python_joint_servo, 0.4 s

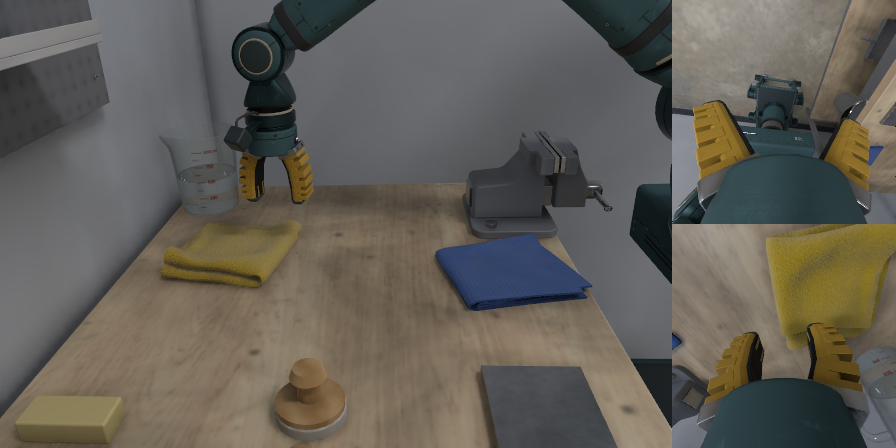R joints 81 23 -14 81 7 57 -86, 53 -755 1003, 0 -1 -100, -17 -99 1, 49. L joints -33 24 0 101 -18 66 41, 465 -9 1142, 0 0 -100, 0 -100 0, 87. Torso joints 112. Camera 824 -586 1301, -91 -10 -41, -9 99 -5
right.servo_j([1.416, 0.397, -0.238, 1.414, 0.129, 0.988, -1.502])
right.gripper.move(0.049)
left.servo_j([-0.570, 0.425, -0.008, 1.770, -0.319, 1.158, 0.723])
left.gripper.move(0.087)
torso.move(0.112)

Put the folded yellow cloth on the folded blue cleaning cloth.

right.servo_j([1.414, 0.411, -0.236, 1.406, 0.130, 0.986, -1.499])
right.gripper.move(0.047)
